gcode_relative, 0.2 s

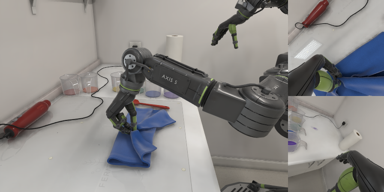R 355 62 1135, 0 0 -100, 100 0 0, 96, tips 15 -12 123, 21 106 124, 4 106 125, -13 107 122, -28 104 102. L 276 660 944, -26 -24 -94, -67 -65 35, 0, tips 12 -35 125, 23 -49 125, 7 -51 125, -10 -43 56, -22 -42 51. Camera -162 945 1281, 72 -56 -40, -61 -79 0

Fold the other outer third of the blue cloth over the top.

T2 G91 G1 X-3.4 Y-3.4 Z9.5 A0.7 B-0.7 C-4.5 S0.0
